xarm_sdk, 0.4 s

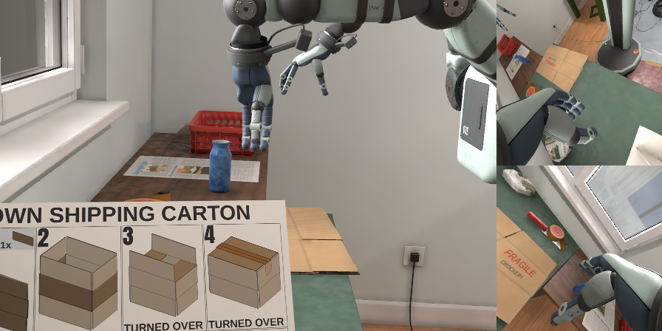R 441 -359 1070, -1 1 -100, 100 0 -1, 81, tips 13 -10 103, 18 89 104, 3 89 105, -11 90 102. L 566 333 1073, 3 41 -91, 17 90 41, 35, tips 13 -15 105, 18 -63 105, 3 -63 106, -10 -63 102. Base. Camera 595 1421 1274, -1 -98 -22, -100 0 4
right.set_servo_cartesian([441.2, -358.6, 1070.5, -179.7, -0.3, 89.9])
right.set_gripper_position(850)
right.move_thumb(12.5, -10.3, 103.3)
right.move_index(17.8, 89.0, 104.3)
right.move_middle(3.3, 89.5, 105.3)
right.move_ring(-10.6, 89.9, 102.2)
left.set_servo_cartesian([565.9, 332.6, 1072.6, 156.1, -2.5, 170.5])
left.set_gripper_position(372)
left.move_thumb(12.8, -15.3, 104.8)
left.move_index(17.5, -63.4, 105.1)
left.move_middle(3.0, -62.9, 105.6)
left.move_ring(-10.3, -63.5, 102.3)
base.move(0.0, 0.0, 0.0)

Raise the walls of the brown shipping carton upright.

right.set_servo_cartesian([431.8, -351.1, 1076.7, -180.2, -0.1, 90.0])
left.set_servo_cartesian([557.2, 340.3, 1075.6, 156.4, -2.0, 170.6])
left.set_gripper_position(374)
left.move_thumb(12.8, -15.4, 104.8)
left.move_index(17.6, -63.5, 105.1)
left.move_middle(3.0, -63.1, 105.6)
left.move_ring(-10.3, -63.7, 102.3)
base.move(-68.3, -101.6, 1.8)
